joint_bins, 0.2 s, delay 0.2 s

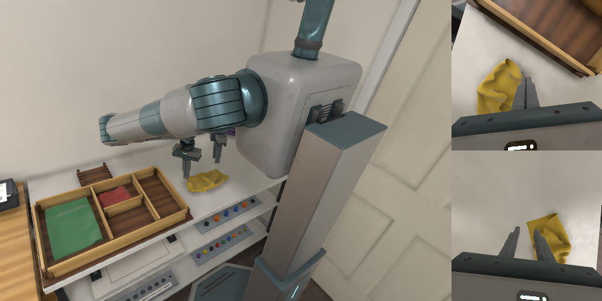R joints 51 32 -84 99 55 -80 -1, 518 -143 64, 0 1 -100, -94 35 1, 37. L joints 59 21 -101 95 58 -72 31, 496 53 41, 0 -1 -100, 77 63 -1, 1. Torso joints 928. Base. Camera -319 550 855, 62 -56 -56, -60 -79 12

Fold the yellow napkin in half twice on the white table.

128 128 128 128 128 128 128 74 128 128 128 129 128 128 128 1 128 128 128 128
